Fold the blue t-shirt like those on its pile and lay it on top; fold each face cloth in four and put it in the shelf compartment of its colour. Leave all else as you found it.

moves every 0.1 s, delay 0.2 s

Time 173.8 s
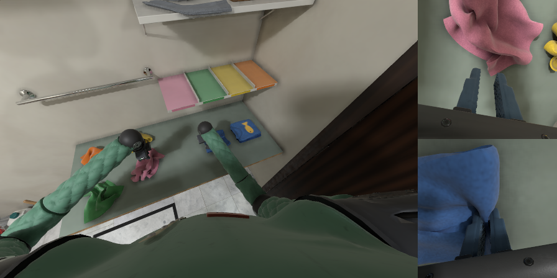C555 R496709388503598519407509464007e569681278 L414676344493598517463482591020e341641237 E491554

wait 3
R501496498500500502500
R502487498
R505477499501500503500
R507469500502500503500
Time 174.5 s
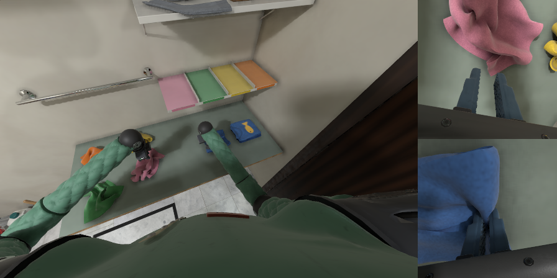C555 R497708388501598520407509464007e569681278 L414676344493598517463482591020e342641237 E491554

R510466500503500503500
R512467501503500503500
R515469503503500503500
R517469504503500503500
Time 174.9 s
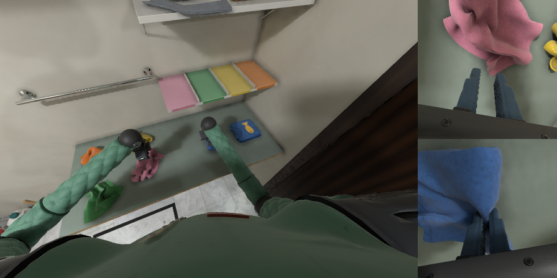C555 R500696388497597523407506464007e571681277 L414676344493598517463482591020e342640237 E491554

R518471505502500503500
R518472506502500503500
R520474506502500502500
R522475506501499502500
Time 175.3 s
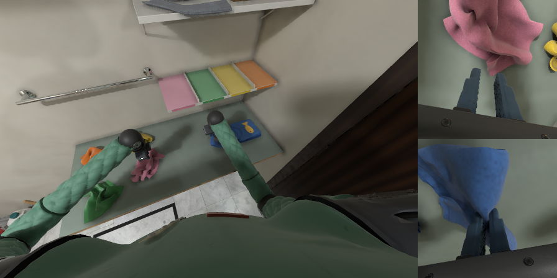C555 R506684390493596526407503464007e575681279 L414676344493598517463482591020e341640237 E491554

R525478507501499502500
R526480508501500503500
R527482508
R528483508
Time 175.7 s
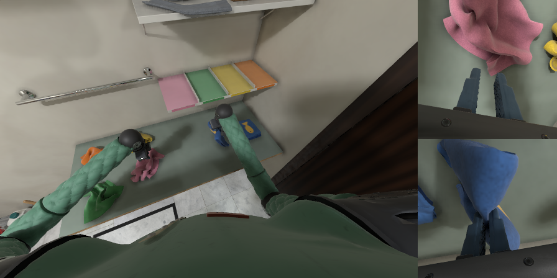C555 R516674394489595528407500463007e581679282 L414676344493598517463482591020e341640237 E491554

R527486508
R523490508
R519492507
R515494504
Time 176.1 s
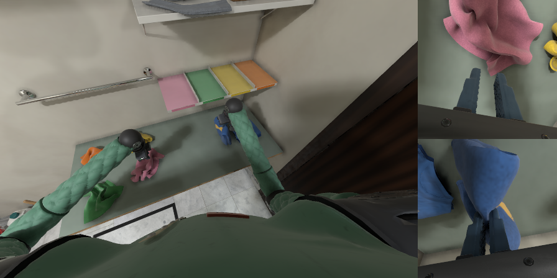C555 R527668397488595528407500463007e586677285 L414676344493598517463482591020e341640237 E491554

R509497502
R504498500
hold
hold
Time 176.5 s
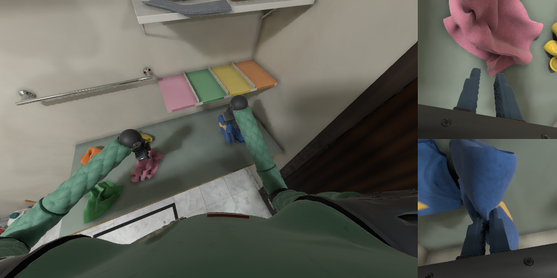C555 R530667399489595528407500463007e588676285 L414676344493598517463482591020e341640236 E491554

hold
hold
hold
hold
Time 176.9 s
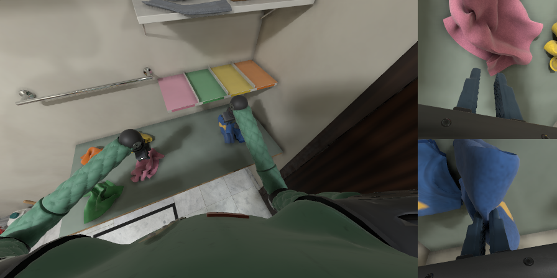C555 R531667399489595528407500463007e588676286 L414676344493598517463482591020e341640237 E491554

hold
hold
hold
hold
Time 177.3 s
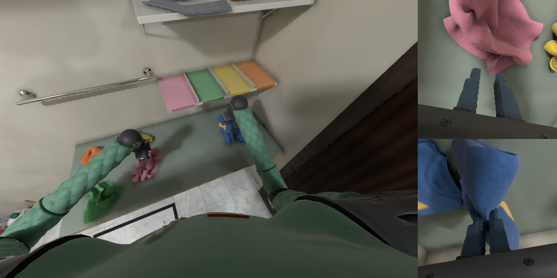C555 R531667399489595528407500463007e588676285 L414676344493598517463482591020e341640236 E491554

hold
hold
hold
hold
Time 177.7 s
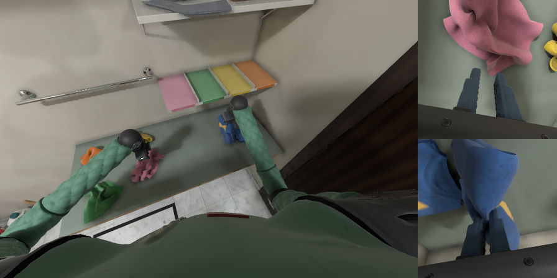C555 R531667399489595528407500463007e588676285 L414676344493598517463482591020e341640237 E491554

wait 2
R501498499
R502492499
R503486499501500501500
R505480500
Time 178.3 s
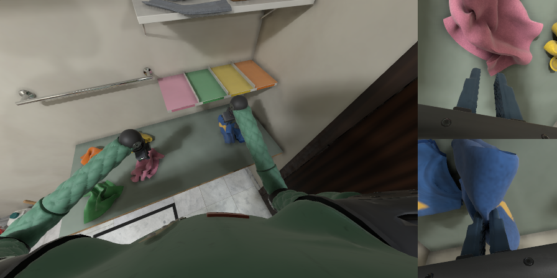C555 R531667399489595528407500463007e588676286 L414676344493598517463482591020e341640237 E491554

R507479501501500501500
R511478504501500500500
R516481506
R520486507
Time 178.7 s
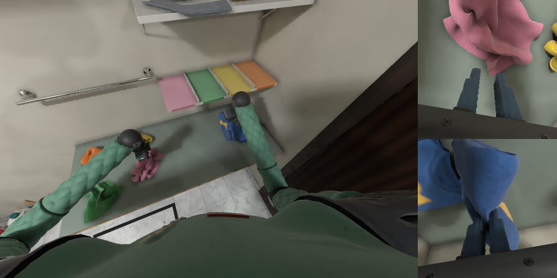C555 R532660399488595529407499463007e588675288 L414676344493598517463482591020e341640237 E491554

R521494507
R521498507
R519499507
R515499506
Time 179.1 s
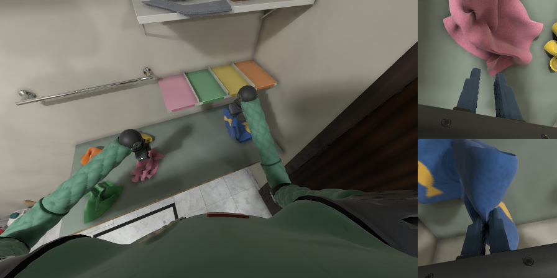C555 R539655402488595530407500463007e592673292 L414676344493598517463482591020e341640236 E491554

R511500504
R506500502
hold
hold
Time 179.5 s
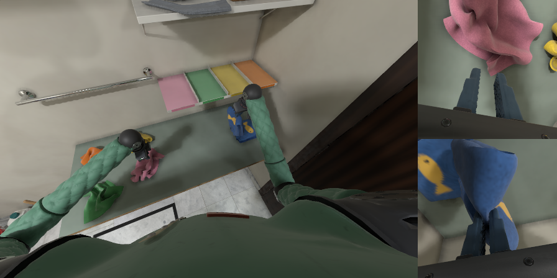C555 R545656405488595529407500463007e595672292 L414676344493598517463482591020e341640236 E491554

hold
hold
hold
hold
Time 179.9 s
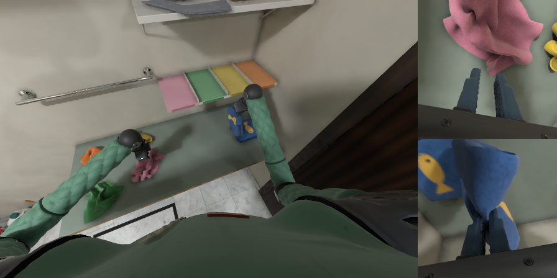C555 R545656405488595530407500463007e595672292 L414676344493598517463482591020e341640236 E491554

hold
hold
hold
hold
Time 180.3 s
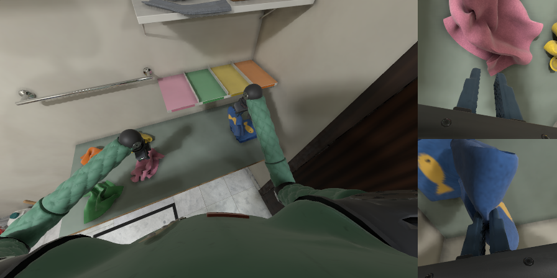C555 R545656405488595530407500463007e595672292 L414676344493598517463482591020e341640236 E491554

hold
R496499493
R492501487
R491506486499500500500e491505493
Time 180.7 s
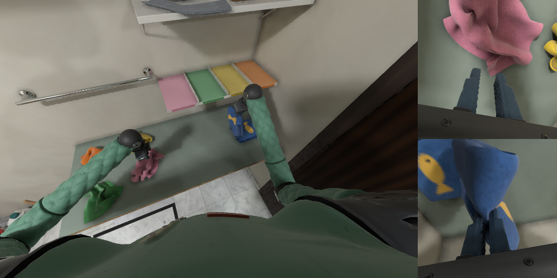C555 R545656405488595530407500463007e595672292 L414676344493598517463482591020e341640236 E491554

R494510488
R500514494499500500500
R507515500
R514512504
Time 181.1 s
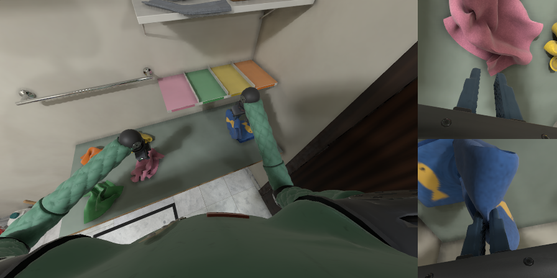C555 R542658401488595529407499463007e593674288 L414676344493598517463482591020e341640236 E491554

R519506507
R522503509
R523503511
R522504510
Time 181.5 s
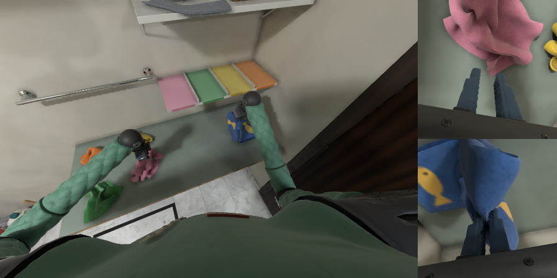C555 R547664403488595528407499463007e597674286 L414676344493598517463482591020e341640236 E491554

R522505510
R521507509
R520508509
R520509509
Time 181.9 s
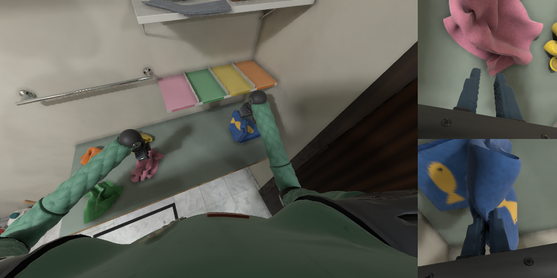C555 R556666407488595528407499463007e602672287 L414676344493598517463482591020e341640236 E491554

R519509510
R519510509
R518510509
R518511508501500499500
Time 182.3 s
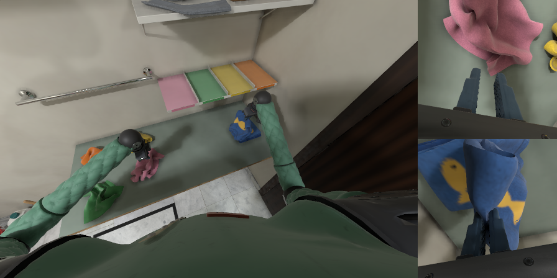C555 R563670411488595528407499463007e604671287 L414676344493598517463482591020e341640236 E491554

R519512508
R518513507
R517513507500501499500e501499503
R516515507e500499503
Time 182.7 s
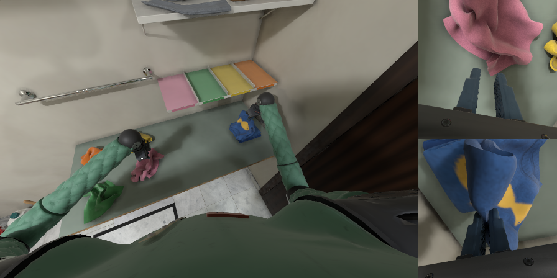C555 R571676415489595529407500463007e608670286 L414676344493598517463482591020e341640236 E491554

R514516506500500499500e501498504
R513517506499500498500e502498505
R513517506499500498500
R512518506498500498500
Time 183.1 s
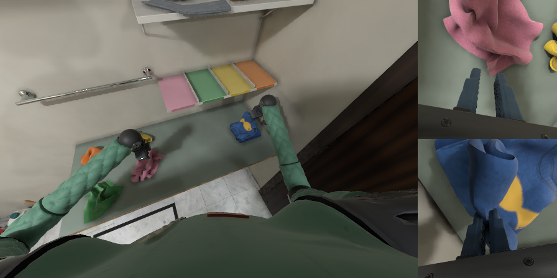C555 R577682418490595528407501463007e609670286 L414676344493598517463482591020e341640236 E491554

R511518505497501497500
R509518504496501497500
R507515503496500497500
R505512502496500497500
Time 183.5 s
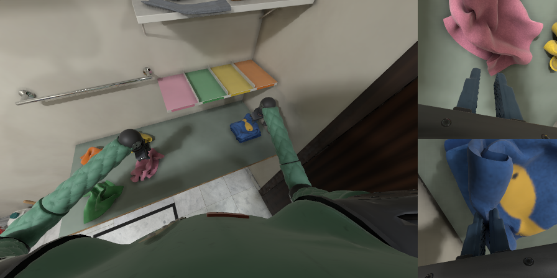C555 R581690421493597525407503464007e610669287 L414676344493598517463482591020e340640236 E491554

R503509501497500498500
R502504500
hold
hold
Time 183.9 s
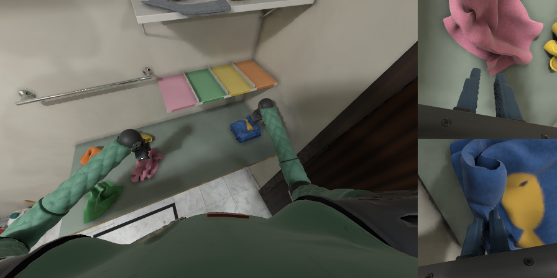C555 R583696422497598520407504463007e610668290 L414676343493598517463482591020e341640236 E491554

R500498499500500499500
hold
hold
hold
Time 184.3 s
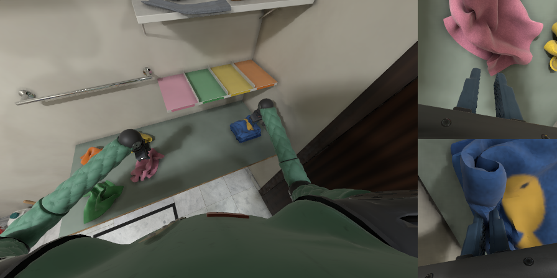C555 R583696422497598519407505463007e610667290 L414676343493598517463482591020e340640236 E491554

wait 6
R501499500500500500521
hold
hold
hold
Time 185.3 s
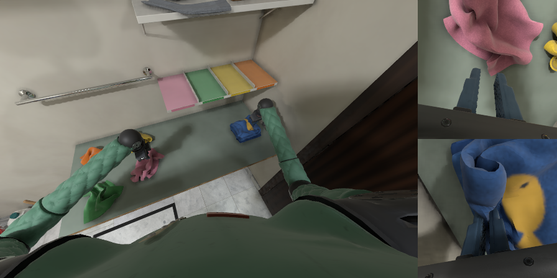C555 R584696423498598519407505463026e610667291 L414676343493598517463482591020e340640236 E491554

hold
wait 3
R504496501502501497500
R509491502504501493500
R510483502507501491500
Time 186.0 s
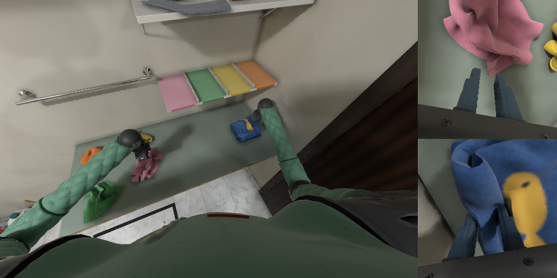C555 R584696423498598519407506463028e610667291 L414676343493598517463482591020e340640236 E491554

R508477501509501492500
R506473496510500495500
R504472490508500498500
R498477481504500502500
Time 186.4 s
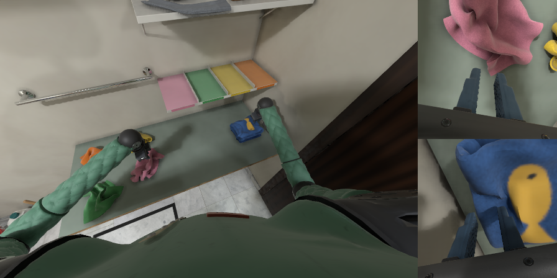C555 R587689424510595529408520466028e614666289 L414676343493598517463482591020e340640236 E491554

R492482475501499504500
R487487469499499504500
R484488467499499504500
R481492467499499504500
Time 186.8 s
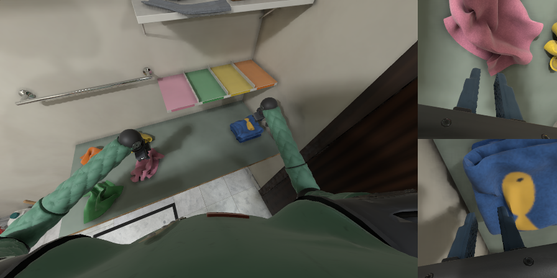C555 R585680415507594535408519466028e617667282 L414676344493598517463482591020e340640236 E491554

R481494468499499504500e490508483
R481495471498500504500
R481497473497500503500
R480498475496500502500
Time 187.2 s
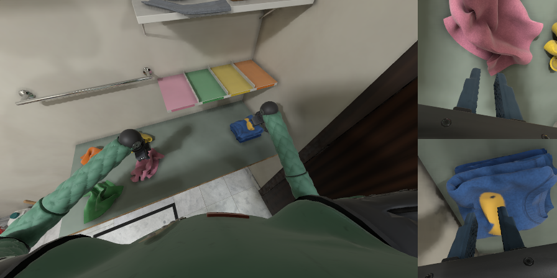C555 R578677402501594533407513465028e616671273 L414676344493598517463482591020e340640237 E491554

R479498474496500502500
R478498474496499502500
R477498473497499502500
R475498474497500502500
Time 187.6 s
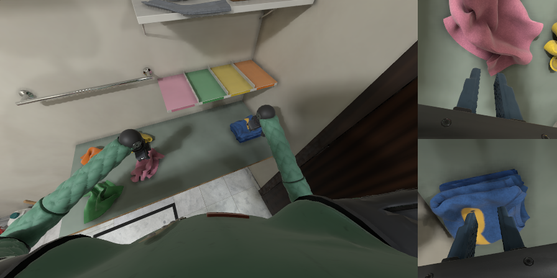C555 R569676392498596529407509465028e612673268 L414676344493598517463482591020e341640237 E491554

R474499475497500502500
R473499475496500502500
R473500476496499502500
R474499479497499502500
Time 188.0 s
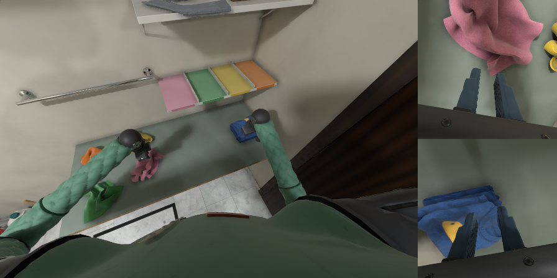C555 R559676381496597524407505464028e608676264 L414676344493598517463482591020e341640237 E491554

R477499483497500502500
R481499486
R486499490498500501500
R494500494
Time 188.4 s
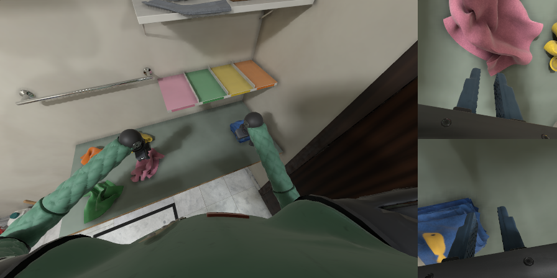C555 R547676373493598520407501464028e602679261 L414676344493598517463482591020e341640237 E491554

hold
R501499499
hold
hold
B498507507
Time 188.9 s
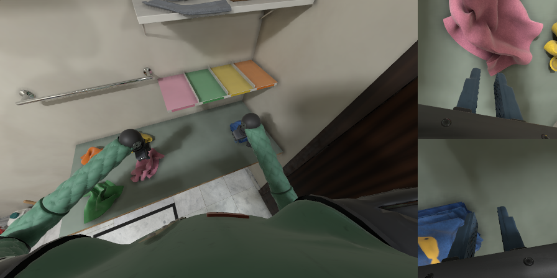C555 R545676372493598519407500463028e601679260 L414676344493598517463482591020e341640237 E491554

B494519520
B489531532
B485540542
B483545548
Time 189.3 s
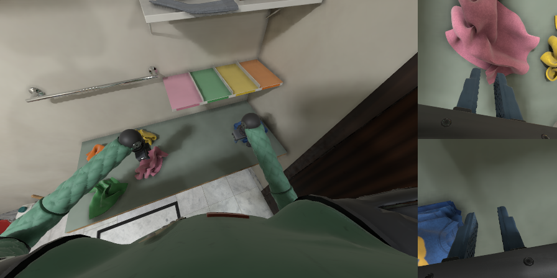C555 R544677370492598518407499463028e598679259 L412676343493598516463482591020e338640235 E491554

B483546549
B484543545
R505501501500500501500 B487536538
B492523525
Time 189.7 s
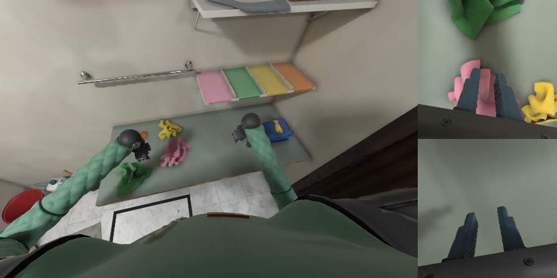C555 R546676371493598519407500463028e605679260 L414676344494598517463482591020e345640241 E491554

hold
hold
hold
hold
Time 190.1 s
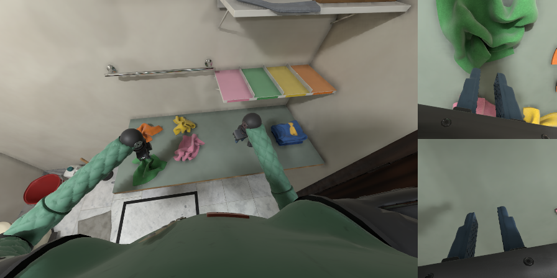C555 R547676372492598519407500463028e603679261 L416676345494598517463482591020e343641239 E491554

hold
hold
hold
hold
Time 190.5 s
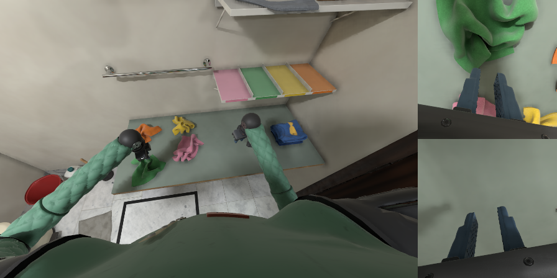C555 R545676371492598519407500463028e601679260 L414676344493598517463482591020e341640237 E491554

hold
hold
Re515494508
R500498499e529488513
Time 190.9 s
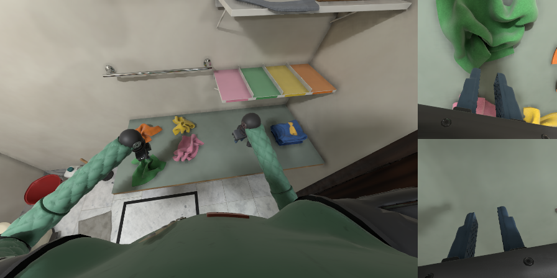C555 R546676372492598519407500463028e601679260 L414676344493598517463482591020e341640237 E491554

R501498499e536484516
Re534484516
Re534483518
Re532482518
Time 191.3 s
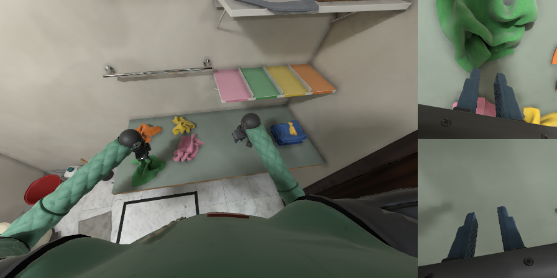C555 R545676371493598519407500463028e614673265 L414676344493598517463482591020e341640237 E491554

Re531480518
Re531478518
Re529479518
Re527478519
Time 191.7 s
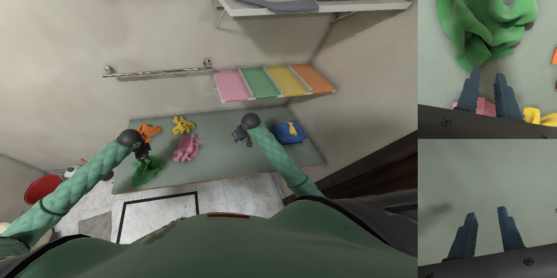C555 R545676371493598519407500463028e625667270 L414676344493598517463482591020e341640237 E491554

Re519484515
hold
L500499499
hold
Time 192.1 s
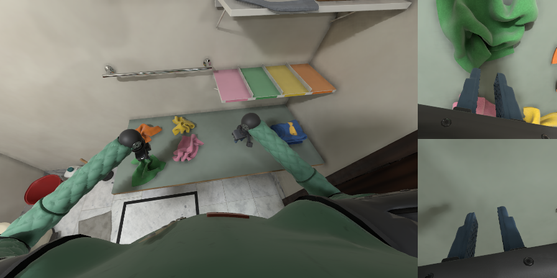C555 R545676371492598519407500463028e636658276 L414676344493598517463482591020e340640237 E491554

hold
hold
R490501502500500500518 L512499501500502500526
R478504506499501499500 L525500502499505500500
R465508509 L537503505498507500500
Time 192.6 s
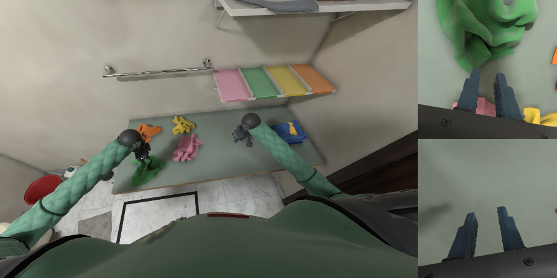C555 R544676372492598519407500463028e635659277 L415676344494598517464482591020e341641238 E491554

R459512511498502498500 L542506507497508500500
R456515511498502498500 L544509507498509499500
R456515511498502498500 L544511506498509499500
R458514511498502499500 L543513504498509499500
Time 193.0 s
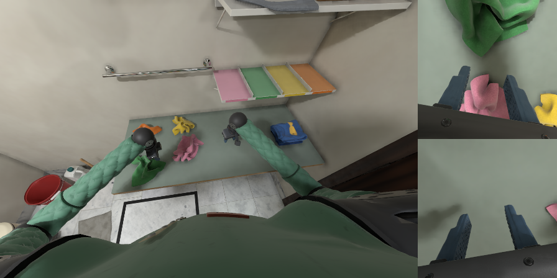C555 R530681376495599516406501465046e624663284 L429678347495599514473485595046e348646245 E491554

R459514512498502499500 L542513505498509500500
R460516512497501500500 L541516506498508500500
R462518511496501500500 L537518508498506499500
R462521510494502501500 L536522509498504499500e532516518
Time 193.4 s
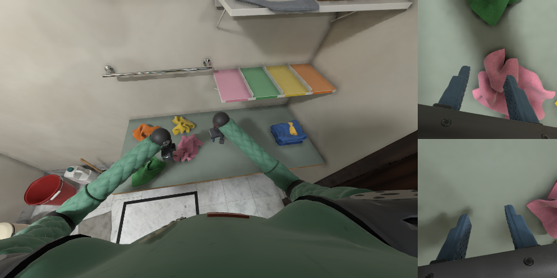C555 R510689381497599512405501468046e603669294 L449685350498599511486489598046e362655257 E491554

R462522509493502502500 L533524511498503500500e531515516
R465523509493501502500 L530526512498502500500
R470521508494501502500 L525526511498502499500
R477517506496501502500 L519522509
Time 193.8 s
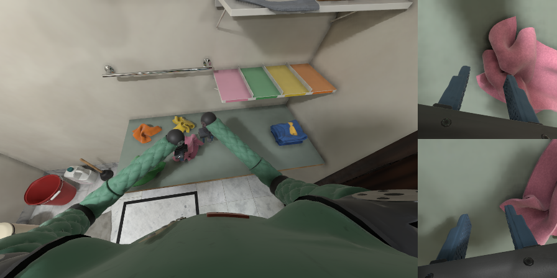C555 R496697385496600504405497470046e590671298 L461695353499600508491492599046e371660262 E491554

R484511504497501501500 L513514506500501500500
R493505502499500501500 L507506502
R497500500
L500499499
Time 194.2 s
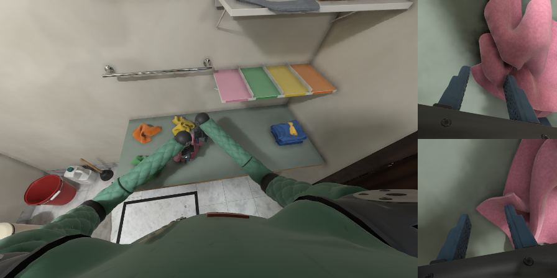C555 R487704387495600497404494471046e580672300 L468703357499600506493493600046e379663266 E491554

hold
hold
hold
R500499500 L500499499
L499499499
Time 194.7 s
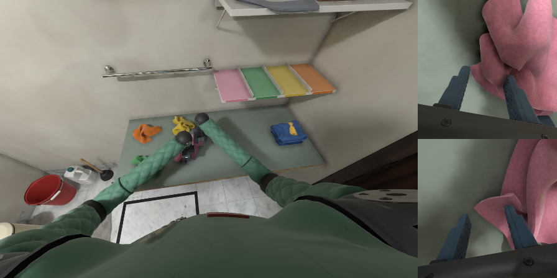C555 R487704387494600498405494471046e579672301 L468703357499600507493493600046e379663266 E491554

R500499499
hold
hold
R500499499500501500500 L501500495500501500492
R501499498 L502501490500503500500
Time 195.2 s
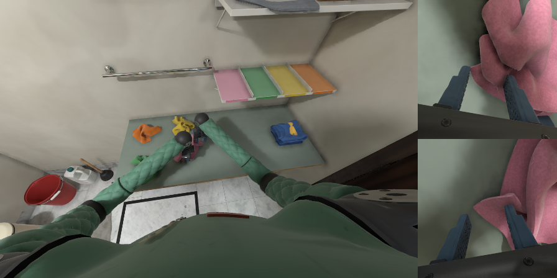C555 R487704387494600498405494471046e579672301 L467704357499600507493493600046e379663266 E491554

R501499497500502500500 L503502488500504499500
R501500497500503500500 L503503488500504499500
R501502498500503500500 L503504491499504500500
R501503498500502500500 L502505495499504500500
